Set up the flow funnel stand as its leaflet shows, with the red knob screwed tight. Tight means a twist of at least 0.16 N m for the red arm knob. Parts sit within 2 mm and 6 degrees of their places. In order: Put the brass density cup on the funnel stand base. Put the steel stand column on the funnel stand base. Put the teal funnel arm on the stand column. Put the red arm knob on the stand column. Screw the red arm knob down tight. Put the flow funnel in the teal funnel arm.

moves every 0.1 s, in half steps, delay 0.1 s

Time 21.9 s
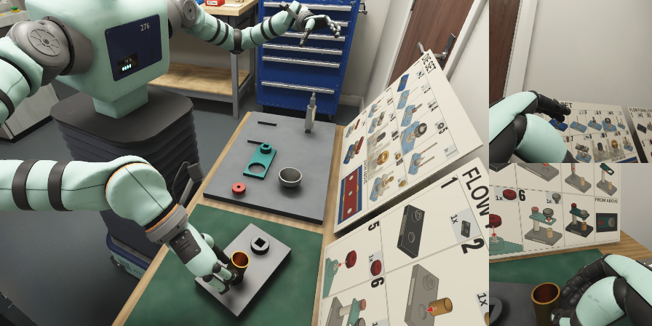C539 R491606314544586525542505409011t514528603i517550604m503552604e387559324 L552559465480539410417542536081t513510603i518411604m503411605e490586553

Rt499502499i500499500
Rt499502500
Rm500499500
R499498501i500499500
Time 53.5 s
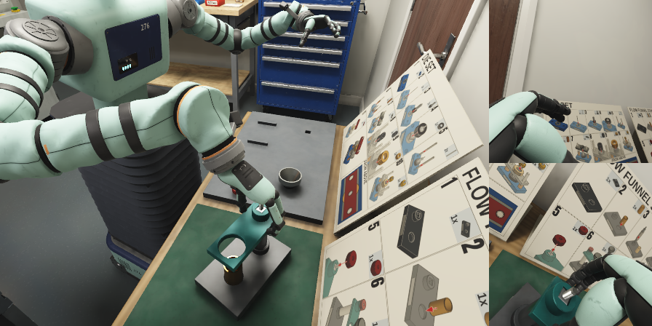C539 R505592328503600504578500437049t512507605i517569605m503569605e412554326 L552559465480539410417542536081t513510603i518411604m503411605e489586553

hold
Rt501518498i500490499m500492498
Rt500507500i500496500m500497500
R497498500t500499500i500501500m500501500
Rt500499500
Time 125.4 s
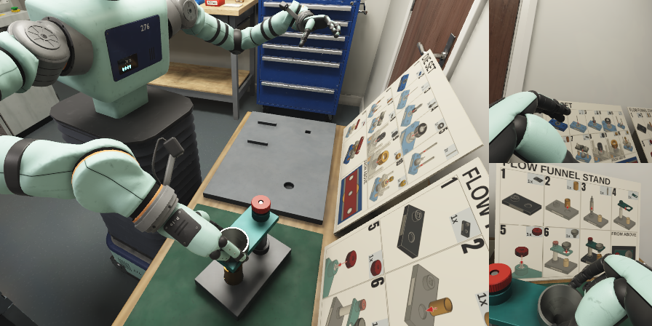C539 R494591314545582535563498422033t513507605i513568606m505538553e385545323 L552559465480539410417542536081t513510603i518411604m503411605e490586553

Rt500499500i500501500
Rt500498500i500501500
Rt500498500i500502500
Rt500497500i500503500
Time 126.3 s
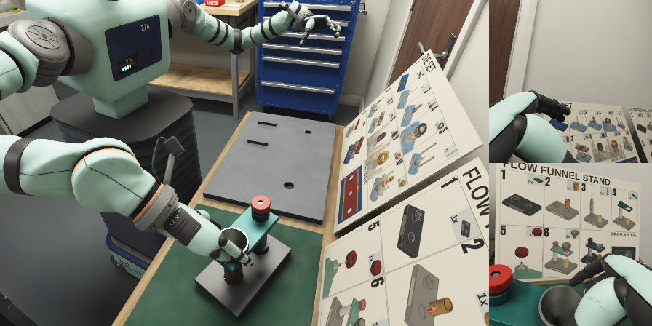C539 R494590314545582535563498422047t513499605i513579606m505537558e385544323 L552559465480539410417542536081t513510603i518411604m503411605e490586553

R480450492m500499503
R472436492
R466428500
R462424513m500500501
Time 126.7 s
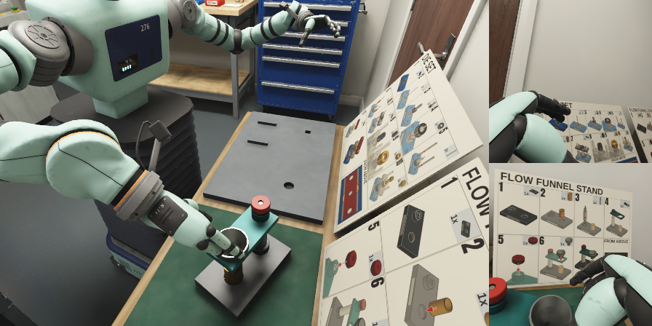C539 R489579312545582534563498422046t513499605i513579606m505536562e379537325 L552559465480539410417542537081t513510603i518411604m503411605e490586553

R462428521
R468438524
R473452521
R479464518
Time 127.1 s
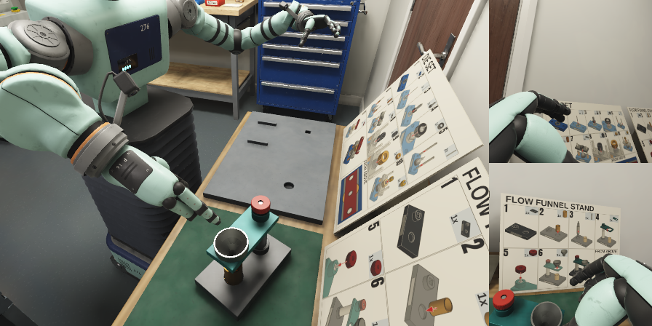C539 R482565317545582534563498422046t513499605i513579606m505536562e372528328 L551559465480539410417542536081t513510603i518411604m503411605e490586553

R486474514
hold
hold
hold
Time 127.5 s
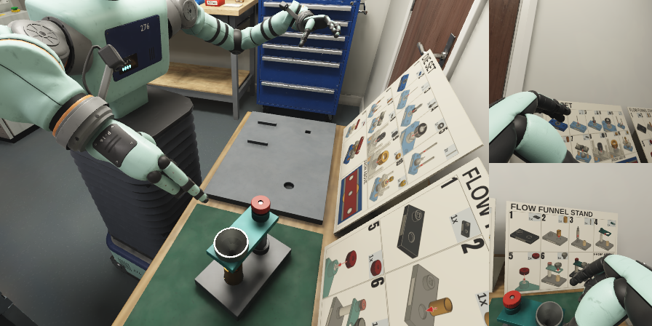C539 R479561319545582534563498422046t513499605i513579606m505536562e370526329 L552559465480539410417542536081t513510603i518411604m503411605e490586553

hold
R496496501
hold
hold
R499498501
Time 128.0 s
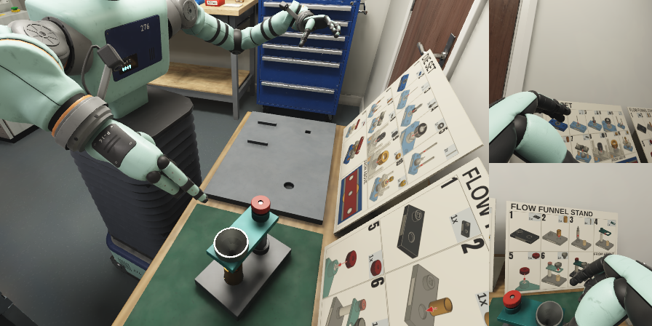C539 R479561319545582535563498422046t513499605i513579606m505536562e370526329 L552559465480539410417542536081t513510603i518411604m503411605e490586553

hold
hold
hold
hold
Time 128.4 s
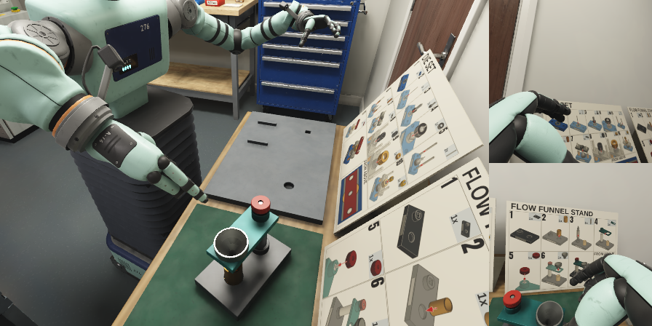C539 R479561319545582535563498422046t513499605i513579606m505536562e370526329 L552559465480539410417542536081t513510603i518411604m503411605e490586553

hold
hold
hold
hold
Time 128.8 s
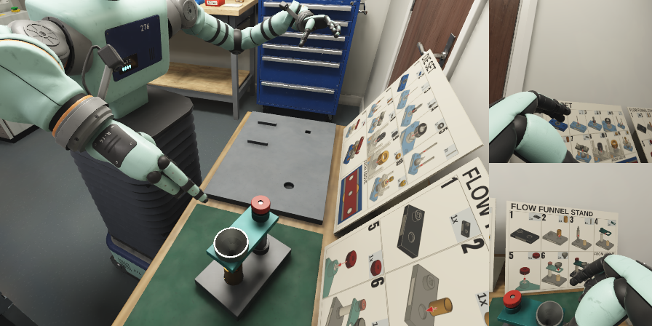C539 R479561319545582535563498422046t513499605i513579606m505536562e370526329 L552559465480539410417542536081t513510603i518411604m503411605e490586553

done
